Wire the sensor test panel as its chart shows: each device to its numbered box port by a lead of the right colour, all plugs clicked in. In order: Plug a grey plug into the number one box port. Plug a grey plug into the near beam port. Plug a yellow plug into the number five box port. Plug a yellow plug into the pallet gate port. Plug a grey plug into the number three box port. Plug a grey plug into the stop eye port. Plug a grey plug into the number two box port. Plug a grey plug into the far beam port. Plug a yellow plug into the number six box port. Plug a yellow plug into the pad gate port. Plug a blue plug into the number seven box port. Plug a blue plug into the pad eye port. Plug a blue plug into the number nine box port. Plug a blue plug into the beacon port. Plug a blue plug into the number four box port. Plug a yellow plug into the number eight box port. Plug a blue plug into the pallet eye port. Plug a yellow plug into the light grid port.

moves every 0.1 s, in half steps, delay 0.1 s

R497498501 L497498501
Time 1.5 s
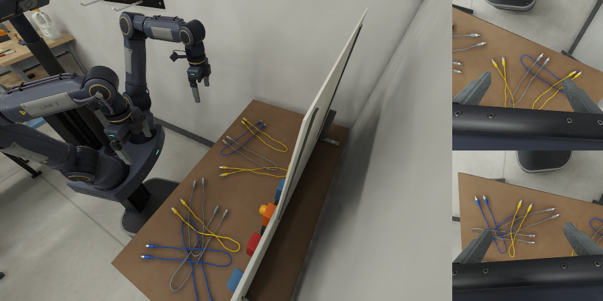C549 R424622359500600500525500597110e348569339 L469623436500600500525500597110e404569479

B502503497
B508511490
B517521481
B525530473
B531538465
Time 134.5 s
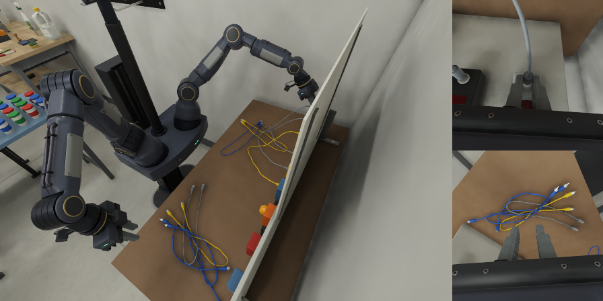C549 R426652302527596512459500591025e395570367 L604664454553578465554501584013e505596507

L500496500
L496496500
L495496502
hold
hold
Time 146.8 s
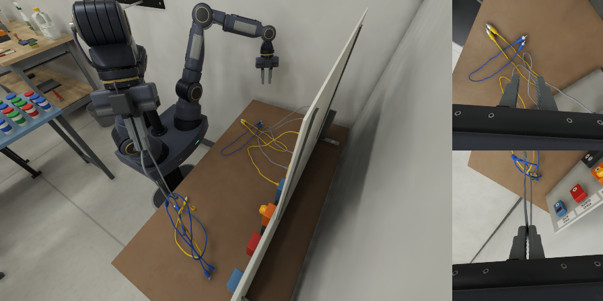C549 R452582323506591460599500515004e422570407 L546653497501595470600500504025e469576520

hold
hold
hold
hold
R494538500500498500500e507508525
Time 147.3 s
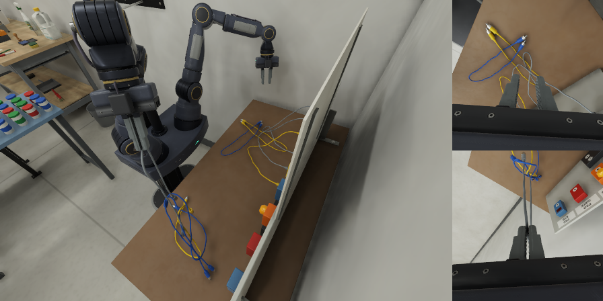C549 R452582323506591460599500515004e422570407 L546653497501595470600500504025e469576520

R494576500
R496588500
R496576500
R496512500
R497454501
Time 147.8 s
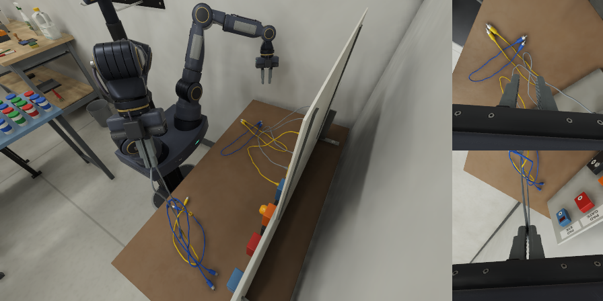C549 R451600323506591460599500516004e423572416 L546653497501595470600500504025e469576520

R496488498
R496542498
R498508499
R497454501
R494490500e505502498
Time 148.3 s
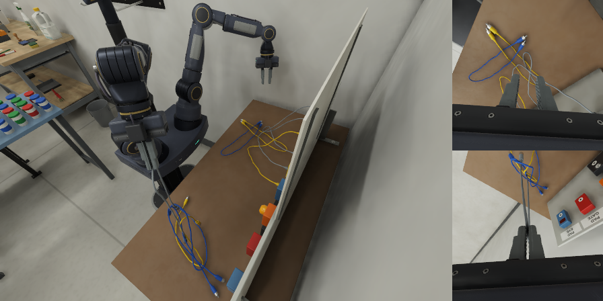C549 R452597323506591460599500516004e422572414 L546653497501595470600500504025e469576520

R496542498
R498508499
R497450501
R494450500
hold
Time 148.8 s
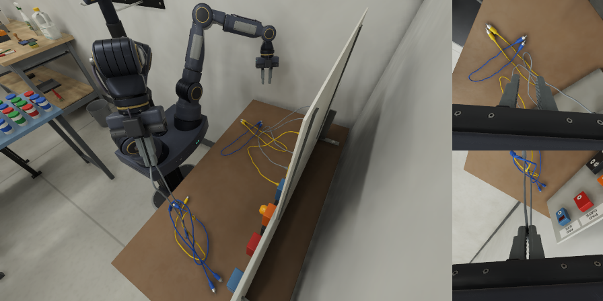C549 R451593323507591460599500516004e422571413 L546653497501595470600500504025e469576520

R496498498
hold
hold
hold
hold
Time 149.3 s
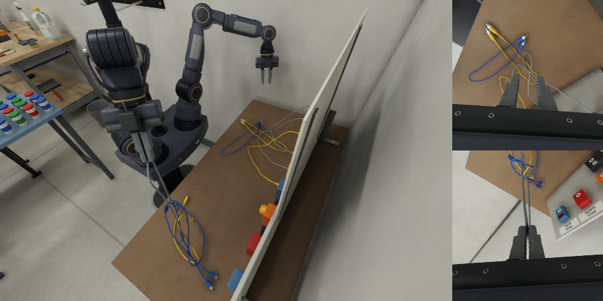C549 R451592323506591460599500516004e422571413 L546653497501595470600500504025e469577520

hold
hold
R498472499
R500450500
R498450499499502497500
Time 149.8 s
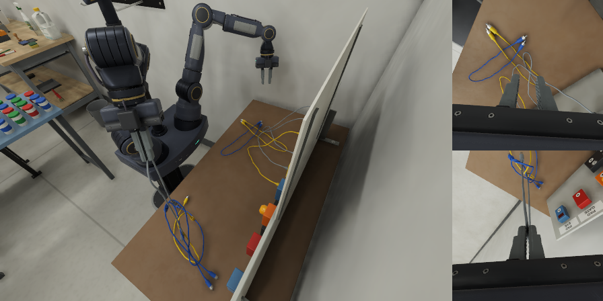C549 R451588323506591460599500516004e422571410 L546653497501595470600500504025e469577520

R496464498
R496480498500500500500
hold
hold
hold
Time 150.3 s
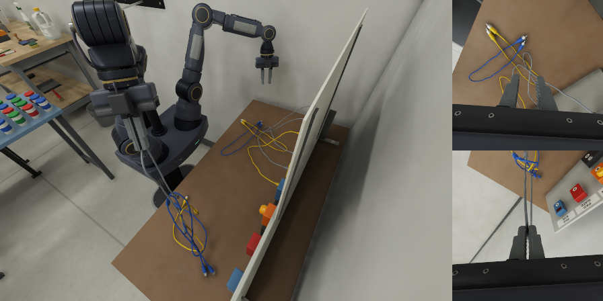C549 R452582323507591460599500516004e421570407 L546653497501595470600500504025e469577520

hold
hold
hold
R496500500
hold
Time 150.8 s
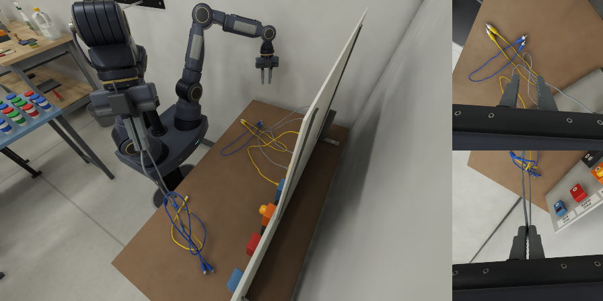C549 R451582323507591460599500516004e421570408 L546653497501595470600500504025e469577520

hold
hold
hold
hold
hold
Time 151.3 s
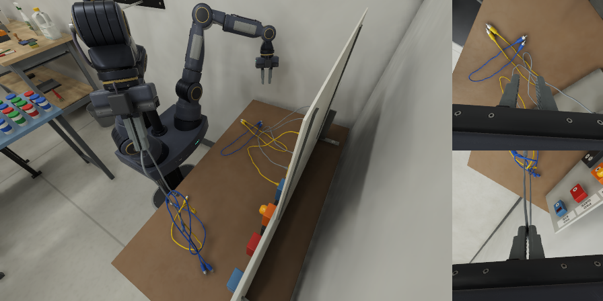C549 R451582323507591460599500516004e421570408 L546653497501595470600500504025e469577520

hold
R496536498
R493574497e507510542
R474592496e502510548
R457578495e491504537
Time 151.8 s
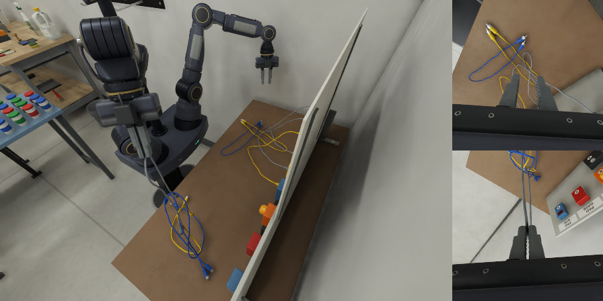C549 R449596323507591460599500516004e422572415 L546653497501595470600500504025e469576520

R465510496
R490454498
R519486501
R541540506
R550508510
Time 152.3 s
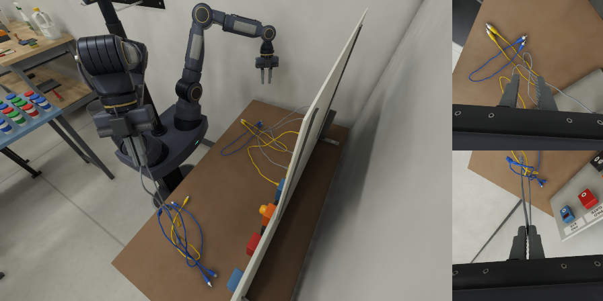C549 R450599323506591460599500515004e422572416 L545653497501595470600500504025e469577520

R548456509
R526490504
R502542501
R475510498e494500508
R457448493e483488484
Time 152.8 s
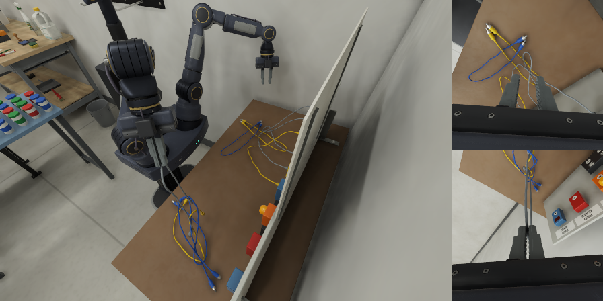C549 R457600324506591460599500516004e425573415 L546653497501595470600500504025e469577520

R464450494
R484482496
R496498498
hold
hold
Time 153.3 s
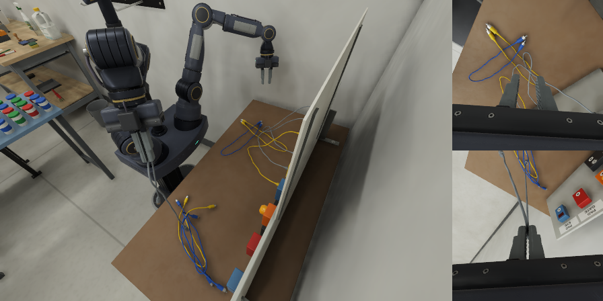C549 R452592323506591460599500516003e422571413 L546653497501595470600500504025e469576520

R496498500
hold
hold
hold
R498474499
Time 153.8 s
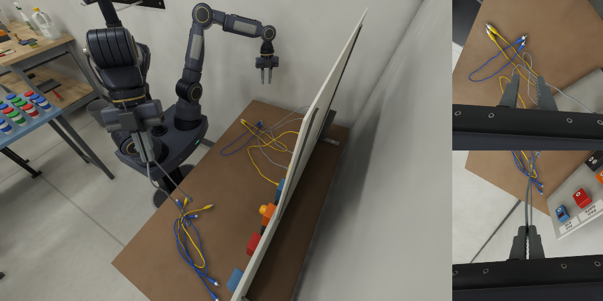C549 R451592323507591460599500516003e422571413 L546653497501595470600500504025e469576520

R497452501
R496454500
R496466498
R496480498500498500500
hold
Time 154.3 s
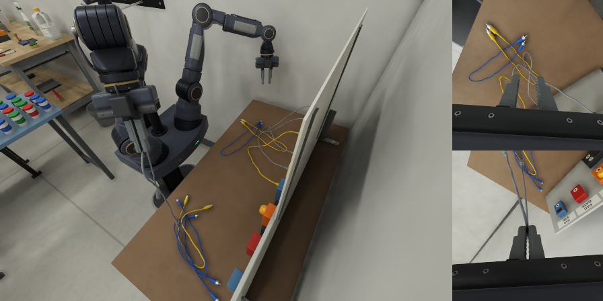C549 R451583323507591460599500516003e421570408 L545653497501595470600500504025e469576520

R496500500500500500500
hold
R498498499
hold
hold
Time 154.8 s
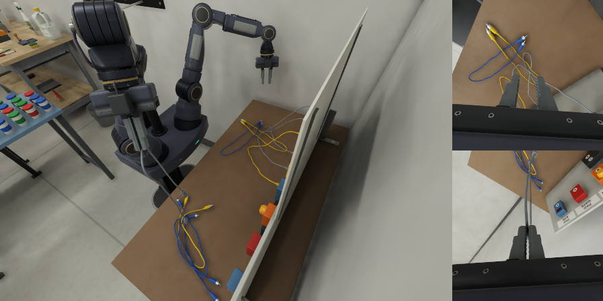C549 R452582323506591460599500516003e421570408 L546653497501595470600500504025e469576520

hold
hold
R496538498
R500578500e512512540
R520592504500502500500
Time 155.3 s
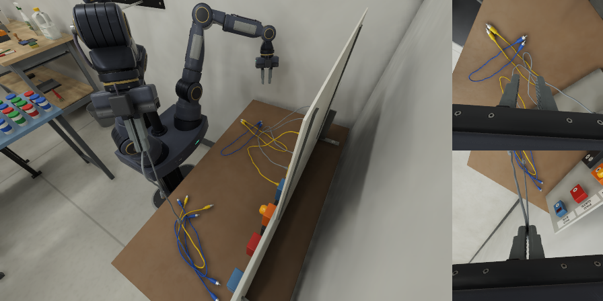C549 R452591323507591460599500516003e422571412 L545653497501595470600500504025e469577520

R536574506
R526510504
R502454501
R471488497
R451542493
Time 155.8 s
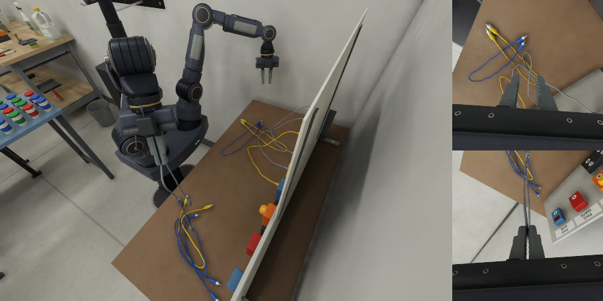C549 R456595324506591460599500515003e424573414 L546653497501595470600500504025e469576520

R445508492
R447456491
R466490494e494496498
R490544498
R520508504
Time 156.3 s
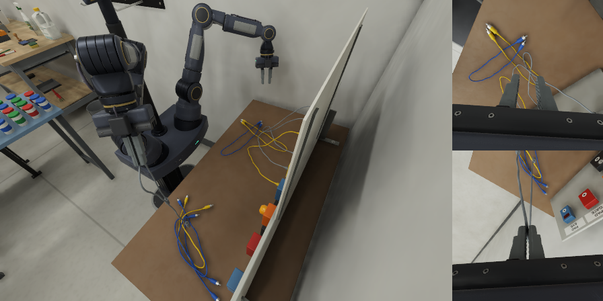C549 R446600322506591460599500515003e421572416 L545653497501595470600500504025e469577520

R536450506
R526450504
hold
hold
hold
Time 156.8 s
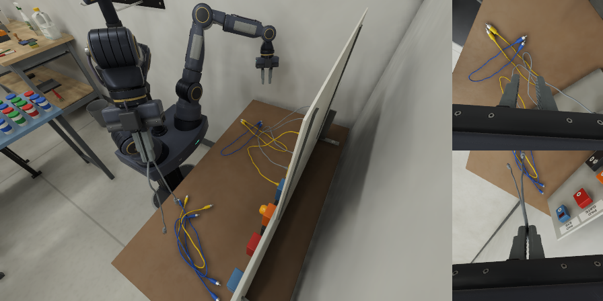C549 R451592323506591460599500515003e422572413 L546653497501595470600500504025e469576520

hold
hold
hold
hold
hold
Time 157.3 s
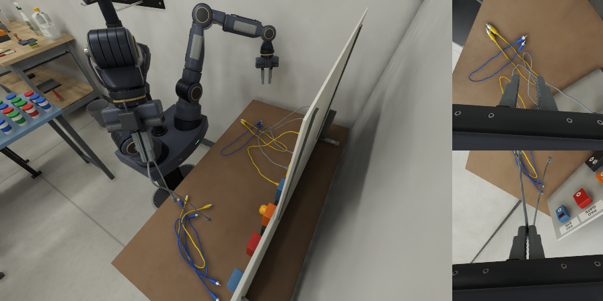C549 R451592323506591460599500515003e422572413 L546653497501595470600500504025e469577520

R498474499500498500500
R498450499
R496452498
R496466498
R496480498
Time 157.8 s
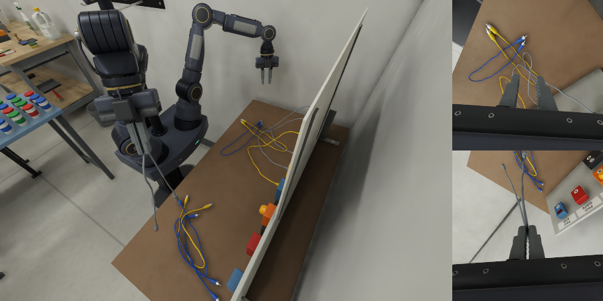C549 R452583323506591460599500516003e421570408 L545653497501595470600500504025e469577520

hold
hold
hold
hold
hold
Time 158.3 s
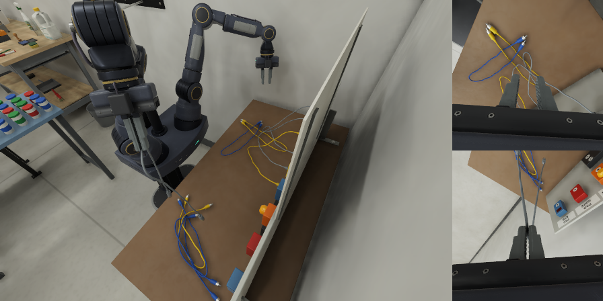C549 R451582323506591460599500516003e421570407 L546653497501595470600500504025e469577520

hold
hold
hold
hold
hold
